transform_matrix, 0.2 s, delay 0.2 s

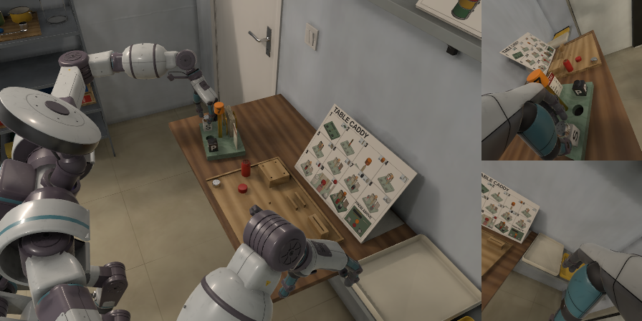R 675 -497 337, 0 0 -100, 100 0 0, 119, tips 21 -14 152, 30 130 154, 6 130 155. L 644 505 89, -2 1 -100, -59 81 2, 37, tips 21 -29 153, 34 -85 155, 9 -87 155. Camera 386 -908 1122, 21 71 -67, 96 -28 0
right matrix: 0.000 1.000 0.000 0.675 1.000 0.000 0.001 -0.497 0.001 0.000 -1.000 0.337; gripper: 0.119; thumb: 0.021 -0.014 0.152; index: 0.030 0.130 0.154; middle: 0.006 0.130 0.155
left matrix: -0.810 -0.587 -0.018 0.644 -0.587 0.810 0.010 0.505 0.008 0.019 -1.000 0.089; gripper: 0.037; thumb: 0.021 -0.029 0.153; index: 0.034 -0.085 0.155; middle: 0.009 -0.087 0.155

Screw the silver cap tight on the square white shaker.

right matrix: 0.001 1.000 -0.001 0.675 1.000 -0.001 0.000 -0.497 0.000 -0.001 -1.000 0.337; thumb: 0.021 -0.013 0.152
left matrix: -0.308 -0.951 -0.006 0.644 -0.951 0.308 0.000 0.504 0.001 0.006 -1.000 0.090; gripper: 0.036; thumb: 0.021 -0.030 0.153; index: 0.034 -0.085 0.154; middle: 0.009 -0.086 0.155
